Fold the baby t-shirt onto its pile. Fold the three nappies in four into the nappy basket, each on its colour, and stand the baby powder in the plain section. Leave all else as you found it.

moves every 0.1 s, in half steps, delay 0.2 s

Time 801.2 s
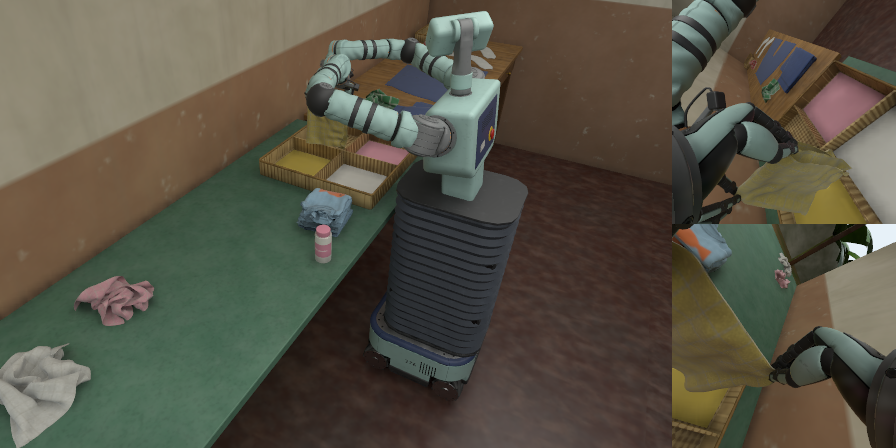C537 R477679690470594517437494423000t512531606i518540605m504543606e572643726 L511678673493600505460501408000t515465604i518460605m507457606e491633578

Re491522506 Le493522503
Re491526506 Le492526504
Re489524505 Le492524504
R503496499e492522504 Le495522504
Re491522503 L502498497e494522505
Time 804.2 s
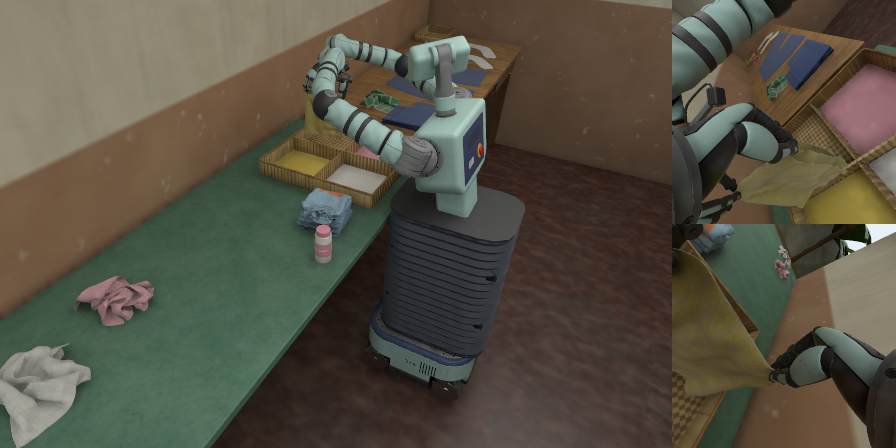C537 R474682716471594516437493423000t512531606i518540605m504543606e571659732 L506682700493600504460501408000t515465604i518460605m507457606e495648604

R504510547 L504510547
R505514539 L503512541
R502516528 L503514531
R500520514 L501520516
R501526503 L501524503
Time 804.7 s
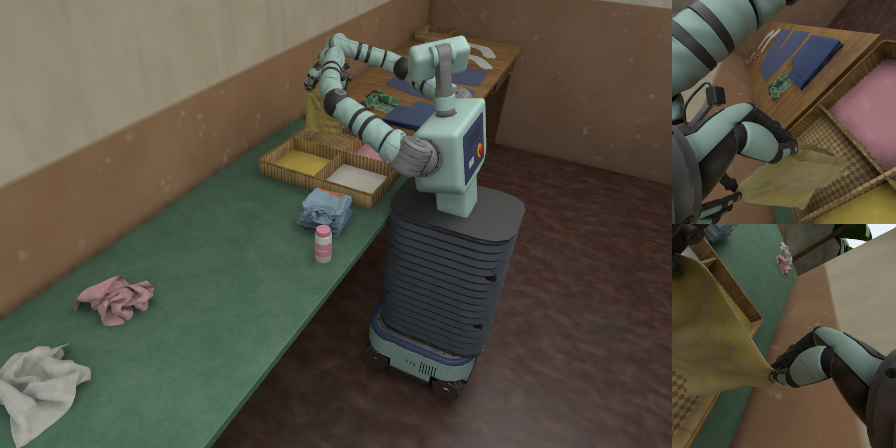C537 R474685729471594516437494422000t512531606i518540605m504543606e570662732 L506685713493600504460501408000t515465604i518460605m507457606e503653617

R499536497 L499532497
R499544494e498522503 L500542493e489520498
R500548493e498522503 L500546493
R500544493e499524502 L500544490
R498534489 L499532487
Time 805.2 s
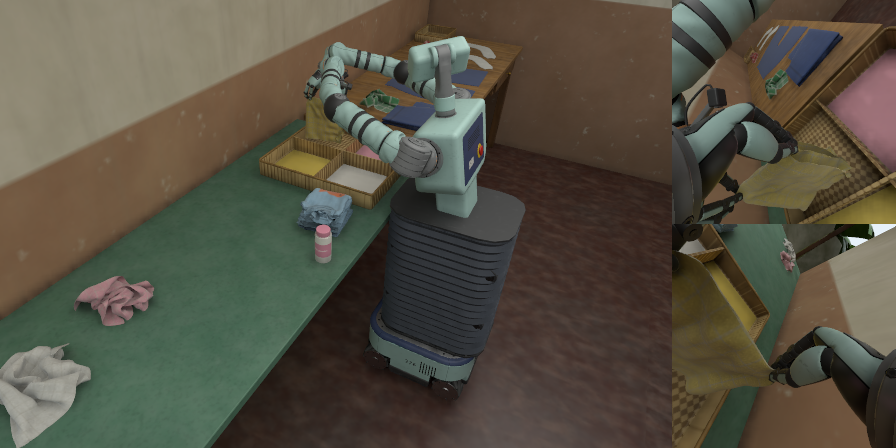C537 R474696730471594516437494423000t512531606i518540605m504543606e571667734 L506695714492600504461501408000t515465604i518460605m507457606e503657619

R497524483 L497524483
R490514472 L488514472
R483510462 L481512460
R479508456 L478510454
R479508456 L477510453
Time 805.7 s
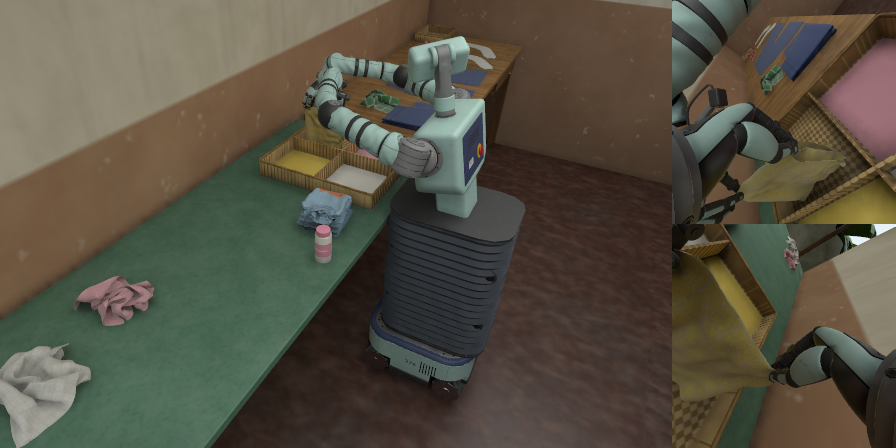C537 R472704726471594516437494423000t512531606i518540605m504543606e570671734 L504703710492600505461501408000t515465604i518460605m507457606e498661614

R479510459 L479512456
R480512462 L481512460
R483512462 L482514463
R483512462 L483514464
R484514463 L484516463e485506473
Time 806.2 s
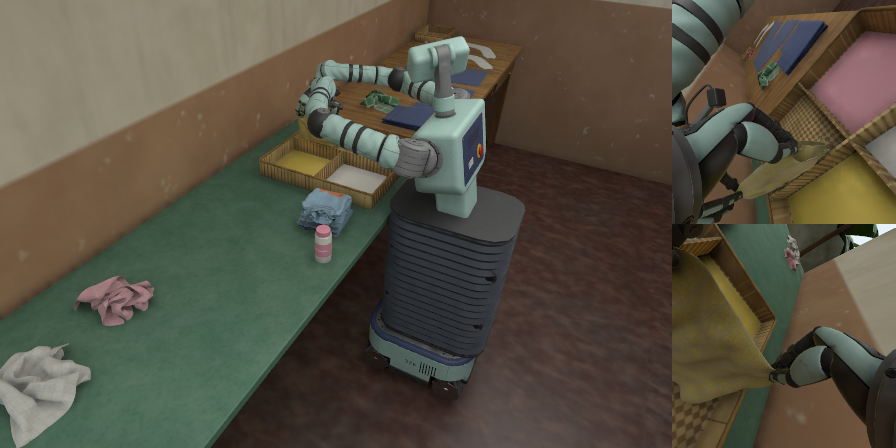C537 R466708715471594516437494423000t512531606i518540605m504543606e565673730 L498707699492600505461502408000t515465604i518460605m507457606e490663603

R485514461e478504483 L486516464
R486516464e479504481 L485516465
R487518467 L485518465
R487520467 L485522465
R488522468 L485524465
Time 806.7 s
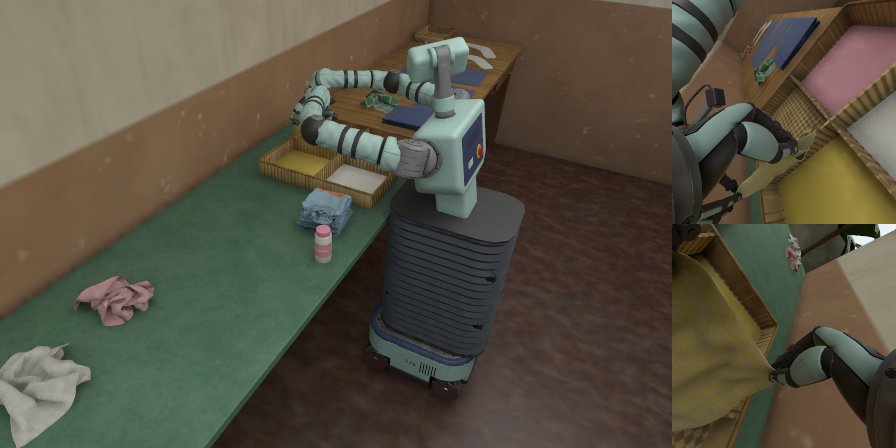C537 R461713706471594516437494423000t512530606i518540605m504543606e560674726 L493713689492600505461502408000t515465604i518460605m507457606e486665594

R487522469 L485524468
R489522470 L486524471
R491518477 L489520478
R496512485 L494512484
R498504492 L498502492
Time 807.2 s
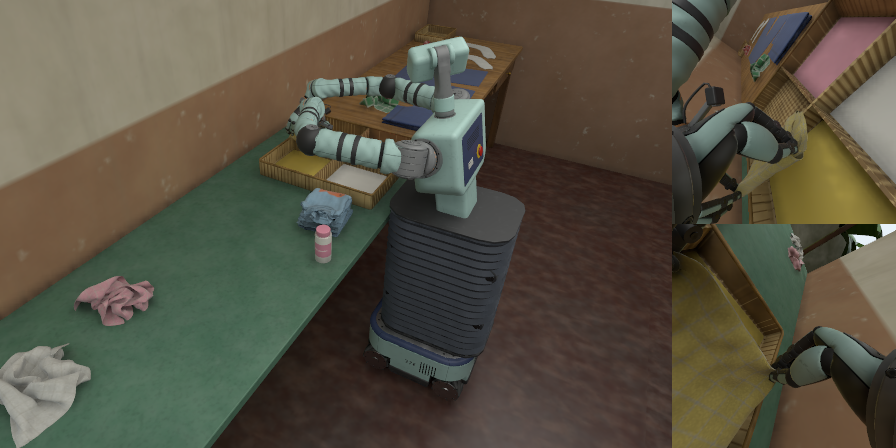C537 R457720698471594516437494423000t512530606i518540605m504543606e555677721 L489720681492600505461502408000t515465604i518460605m507457606e483669586

hold
hold
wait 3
R501500496 L502500494
R498504492 L500504490
R497508486 L496508488
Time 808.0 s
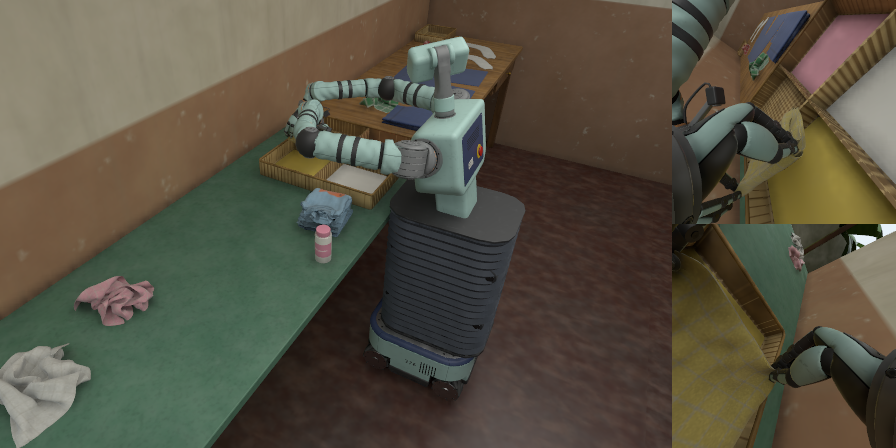C537 R456721697471594516437494423000t512530606i518540605m504543606e554678720 L488721680492600505461501408000t515465604i518460605m507457606e482670584

R497512483 L496512485
R496512485 L496512485
R496512485 L495512487
R496512485 L496512485
R496514485501500503500 L497512483
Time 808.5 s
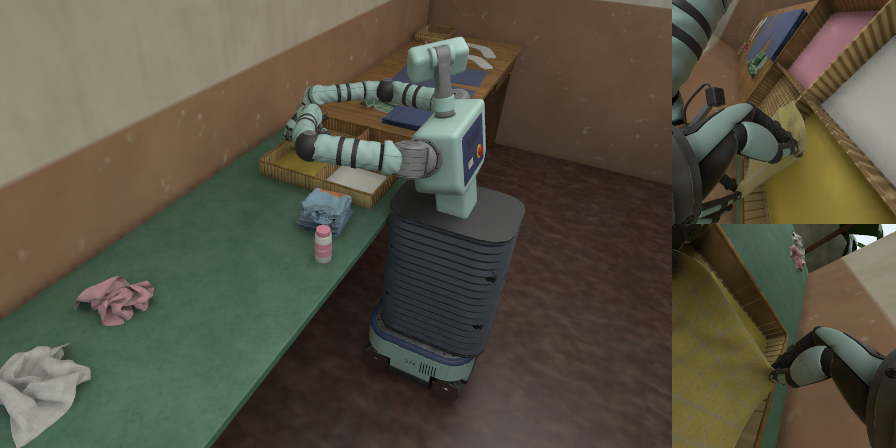C537 R454724694471594516437494423000t512530606i518540605m504543606e553680717 L487724677492600505461501408000t515465604i518460605m507457606e482672581

R496514485 L496512485500498500500
R496512485 L496512485
R495512487 L496512485
R496514488 L495512487
R497514486 L495514487
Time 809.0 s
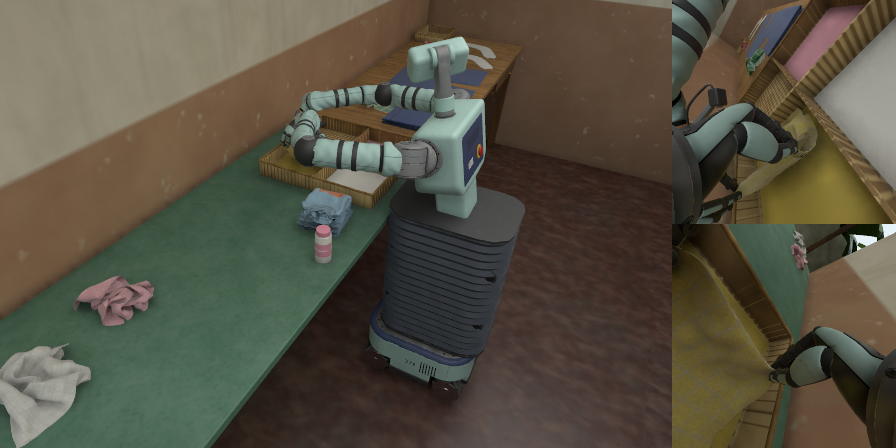C537 R452729690470594516437494423000t512530606i518540605m504543606e551683714 L485729673492600505461502408000t515465604i518460605m507457606e481675578

R499514487 L497514486
R497514486 L497512486
R497514486 L496514488
R496514488 L497516491
R496514488 L497516491
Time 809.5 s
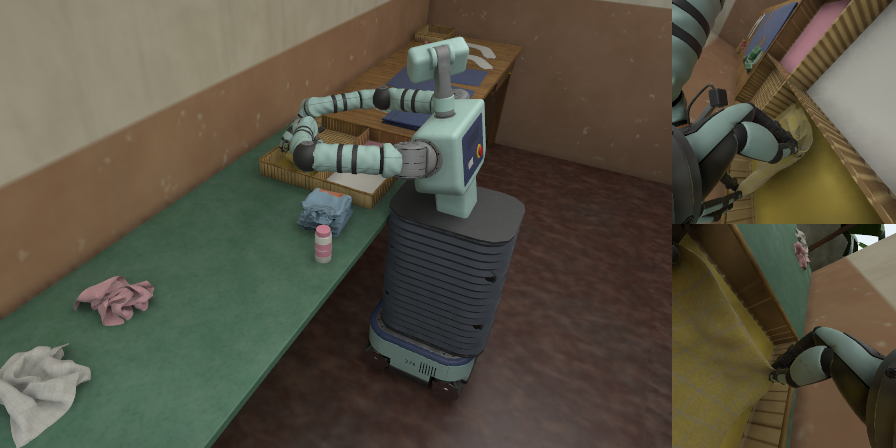C537 R450734686470594516437494422000t512530606i518540605m504543606e549686711 L483733669493600505461502408000t515465604i518460605m507457606e481677574

R498514489 L496514488
R499514487 L496514488
R497512486 L496514488
R497510486 L495512487
R496508485 L496510485
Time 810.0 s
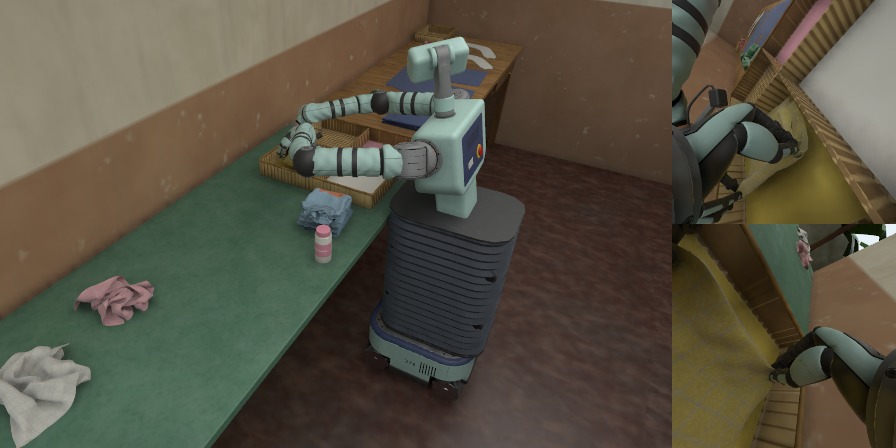C537 R449739683470594516437494423000t512530606i518540605m504543606e547689707 L481738666493600505461502408000t515465604i518460605m507457606e481681572

R496508485 L494508484
R495508482 L494508481e501502491
R495506482 L494508481
R497502486 L496504485
R500500490 L498502489
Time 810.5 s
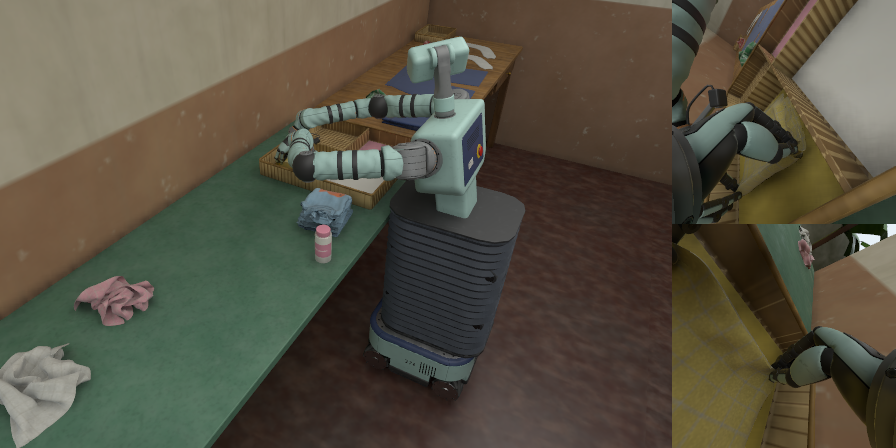C537 R446743679470594516437494423000t512530606i518540605m504543606e544691701 L479742662492600505461502408000t515465604i518460605m507457606e481682569

hold
R504496498
hold
hold
L503496499
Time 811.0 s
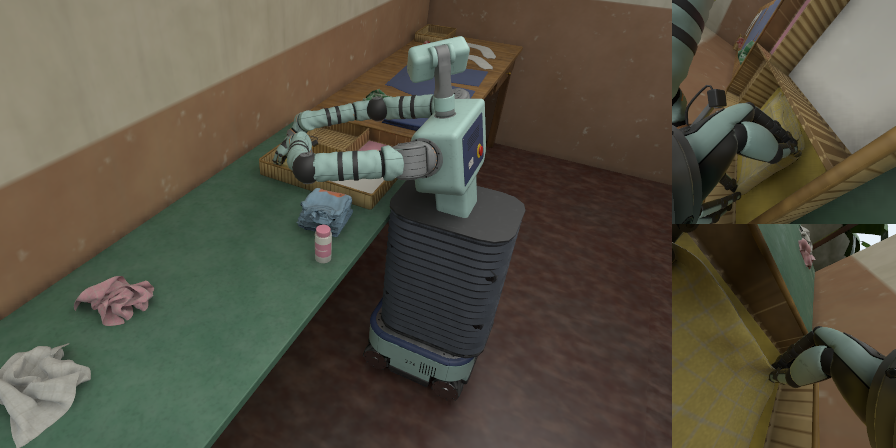C537 R445744677470594516437494423000t512530606i518540605m504543606e543691698 L478743660493600505461502408000t515465604i518460605m507457606e481682567

hold
R507496500
R509496501 L502494501
hold
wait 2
L504500501
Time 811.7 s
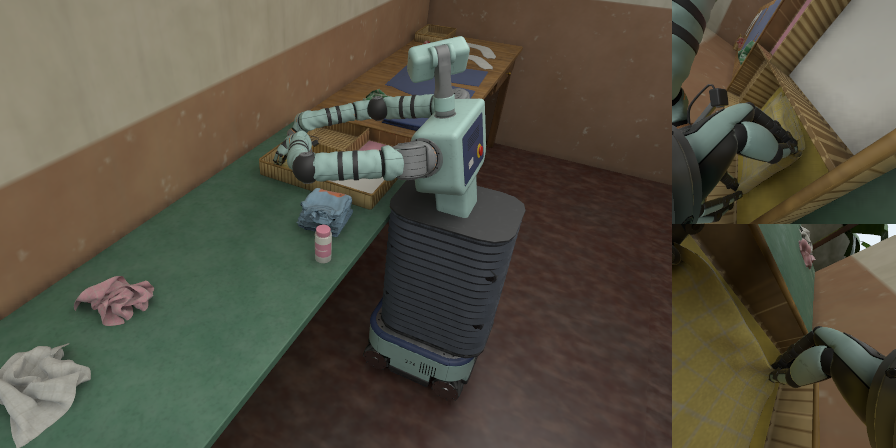C537 R445743677470594516437494423000t512530606i518540605m504543606e544691699 L478743660493600505461501408000t515465604i518460605m507457606e481682567

R507500500 L504504501
L502504501
R507500500498498499500 L502502501499502502500
hold
hold
hold
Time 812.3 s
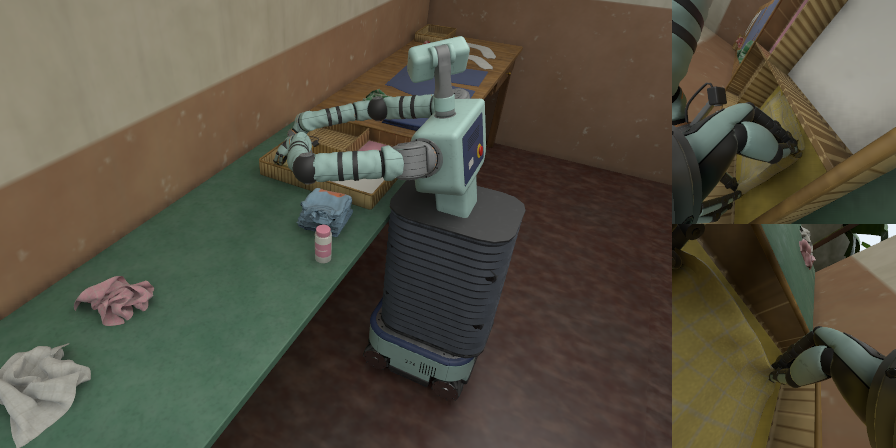C537 R446744677471594516438494422000t512530606i518540605m504543606e544691699 L478744660492600504461501408000t515465604i518460605m507457606e481683567

L503498499
Rt504530485i498483491m500490494 Lt501476488i498513493m497509495
R506498499501502503500t502515493i499497497m499501497 Lt500491495i499501498m497500497
R504496498t501495499i500513501m499511500 Lt499509500i500486501m498488500
R502496497t500488500i500518501m500514500 Lt499516501i501483501m499484500
Rt501485500i500519500m501514500 L500496500t500520502i500486501m500483501
R502494497t500489500i500512500m500510500 L499496497503498499500t500512501i500490500m500491500
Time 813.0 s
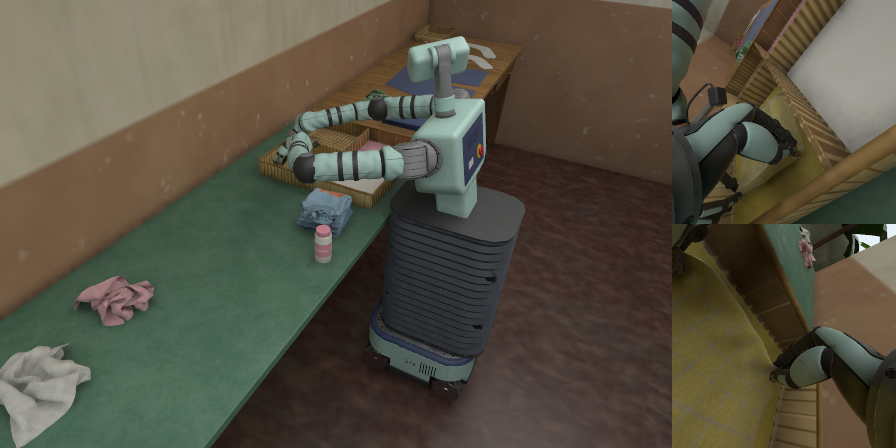C537 R446744677470594516437493423000t512532604i517543605m503545605e544692699 L478744660492600504461501408000t513465603i518456605m504454604e481683568

R502490494t500496500i500504500m500505500 L501494496m500497500
R501488491 L500490493500500500500
R503486492502500501500 L499488494m500501500
R505488493 L501488496t500499500
hold
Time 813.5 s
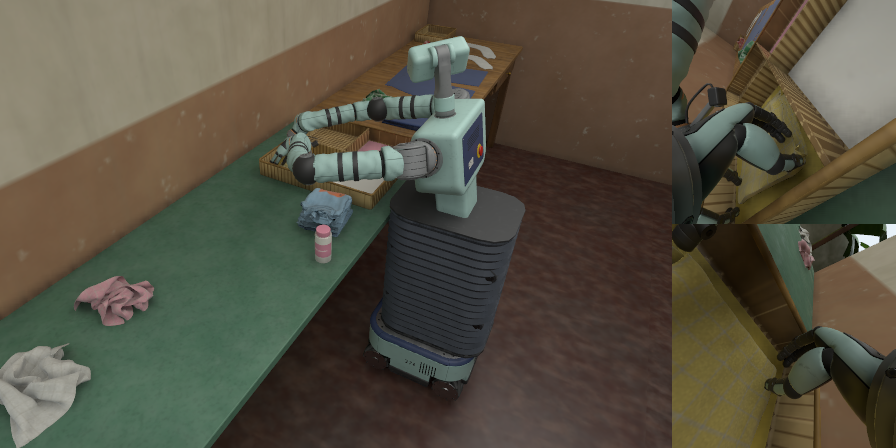C537 R445744676470594516437493423029t513519605i517561606m503560605e543691698 L477744660492600505461502408029t513482605i518441605m504439605e481683566

R504494498
L503496499
hold
hold
R506482499e496490499 L503484499
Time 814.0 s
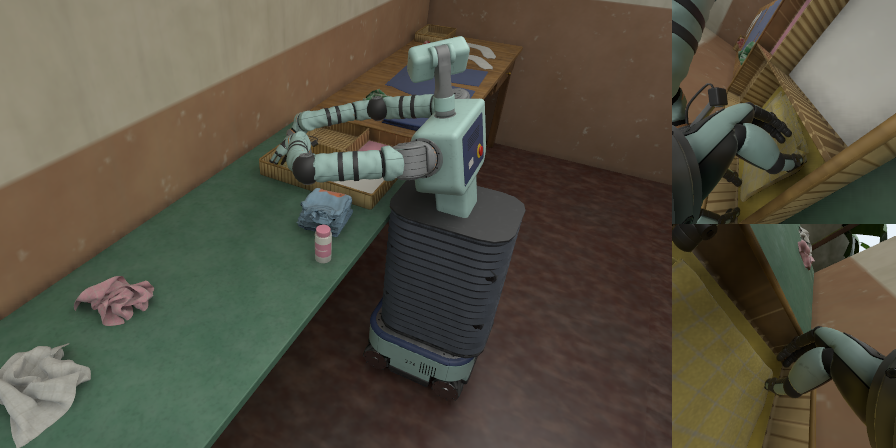C537 R445742675470594517437493422029t513519605i517560606m503560605e543690698 L477742659492600505461502408028t513481605i518440605m504440605e481682566

R504468498e496480502 L503470499
R504458498498500499500e494480501 L504458498
R504452498 L504450498
R506452499 L504450498
R506454499501502498500 L505454496
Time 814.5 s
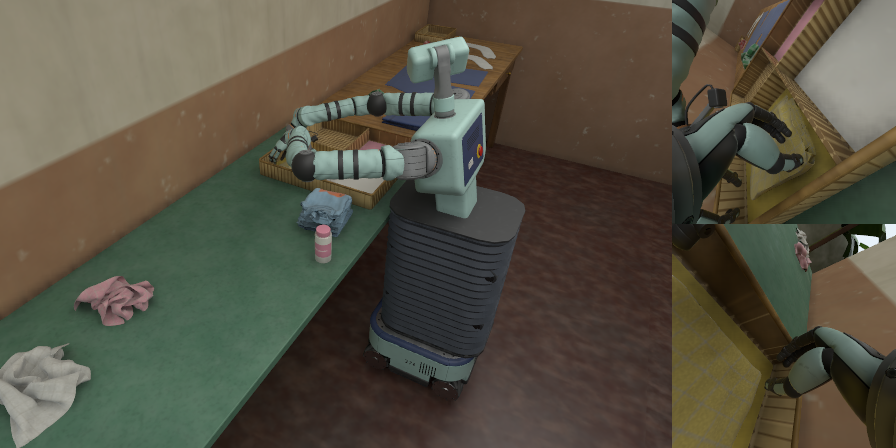C537 R444736674470594516437493423029t513519605i517560606m503560605e543687699 L477736658492600505461502408028t513481605i518440605m504440605e481679565

R509458501498506496500 L505458496498496499500
R513458502495510494500 L505462496497492498500
R517462507493512493500 L506462495499490497500
R520462506492512494500 L509462494499488497500
R525462510493512493500 L513464492499488497500
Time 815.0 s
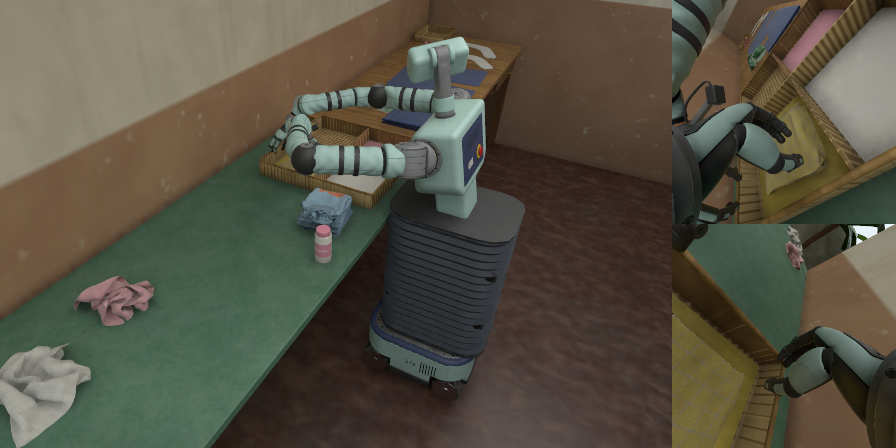C537 R446725675474595516433494426028t513519605i517560606m503560605e543680702 L478725657493600504465501406028t513481605i518440605m504440605e481673563

R530464513493512493500 L515464489498490496500e504472491
R536464515493512493500 L516464487498490496500
R541466518495510494500 L518466488499488497500
R543470522493510493500 L521470487499490497500
R544472525493512493500e528474536 L522472486497490498500
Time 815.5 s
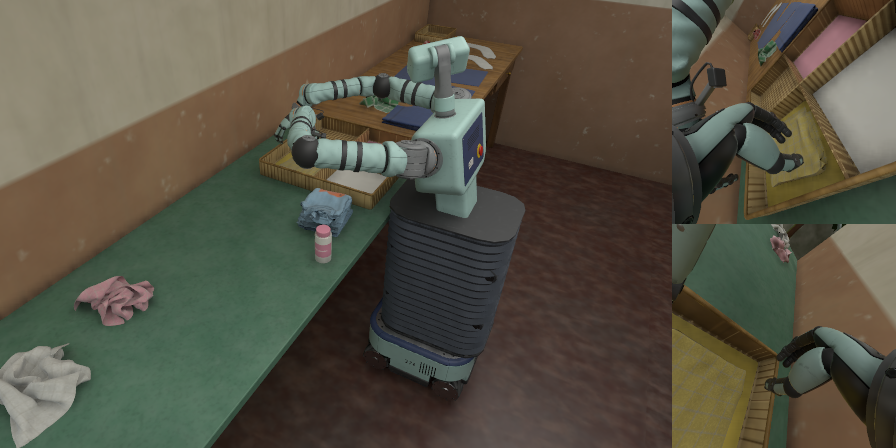C537 R453716678482598512424494435028t513519605i517560606m503560605e547672710 L481715655496600503475501403028t513481605i518440605m504440605e482665559

R546474524493512493500 L524476483498490496500
R551474525493512493500 L526476484499490497500
R554474527493512493500 L528478483499488497500
R556476528493510493500 L528480483498490496500
R545482523495508494500 L522484486499492497500
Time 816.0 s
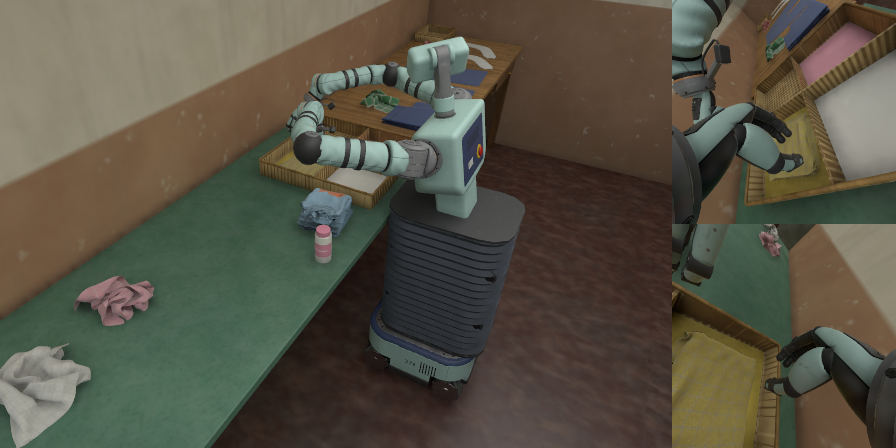C537 R466709685489599507417495444028t513519605i517560606m503560605e557665721 L487709651498600501485501401028t513481605i518440605m504440605e483659554

R532490517496506495500 L517488490498494499500
R517496507
R506496502
R503496499 L501498498
hold
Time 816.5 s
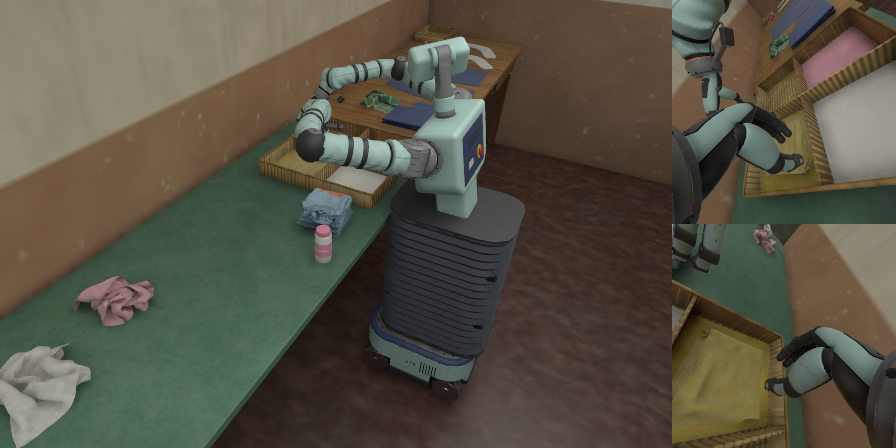C537 R474707689493600504414496449028t513519605i517560606m503560605e565661728 L491706648499600500491500400028t513481605i518440605m504440605e485655551

hold
hold
R501498498
hold
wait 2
B500501500
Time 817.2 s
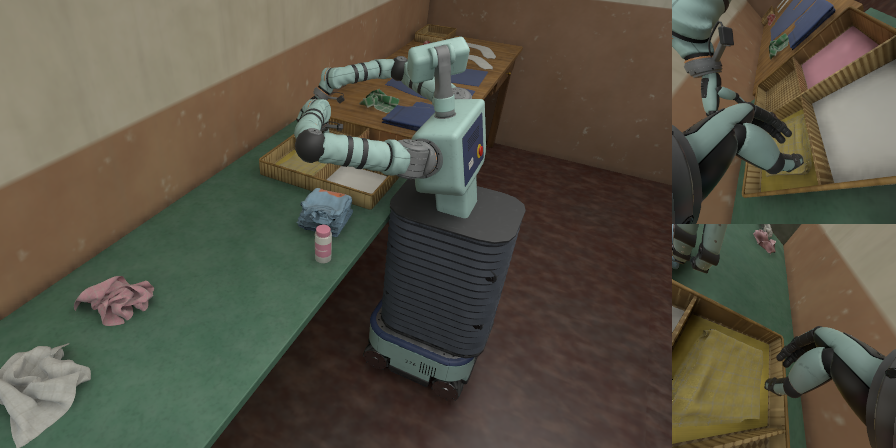C537 R474707689493600504414496449028t513519605i517560606m503560605e565661728 L491706648500600500491500400028t513481605i518440605m504440605e485655551

B500506500
B500512500
B500518500
B500525500
B499531500
B499537500
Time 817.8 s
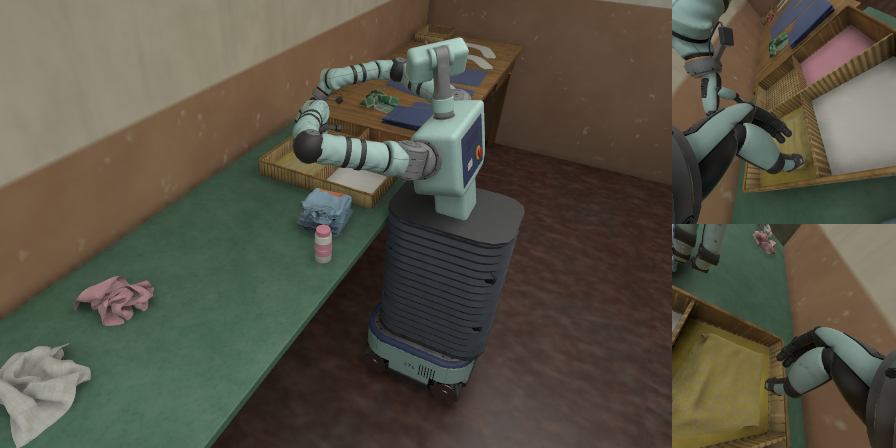C537 R472707686493600504414496449028t513519605i517560606m503560605e562661724 L489706644499600500491500400028t513481605i518440605m504440605e483655547

B500542500
B500547500
B499552500
B499557500
B499560501
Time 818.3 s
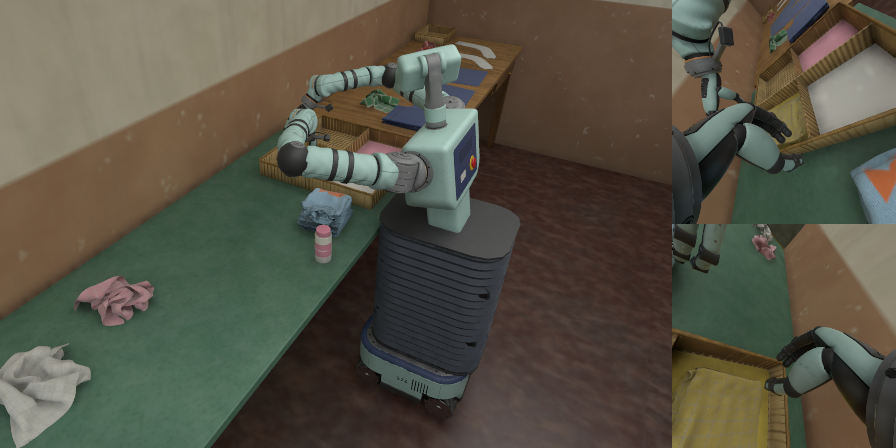C537 R462707667493600504414496449028t513519605i517560606m503560605e553661705 L479706625499600500491500400028t513481605i518440605m504440605e473655528

R501496496 B499563501
B499567500
B499569500
B499570500
B499572500
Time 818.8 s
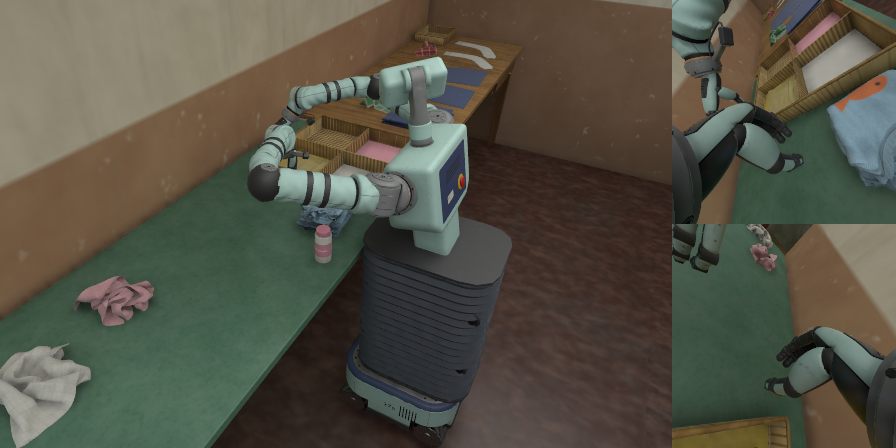C537 R447707637493600504414496449028t513519605i517560606m503560605e537661675 L463706595500600500491500400028t513481605i518440605m504440605e457655498

B499573500
B499572500
B499571500
B499570501
B499569501
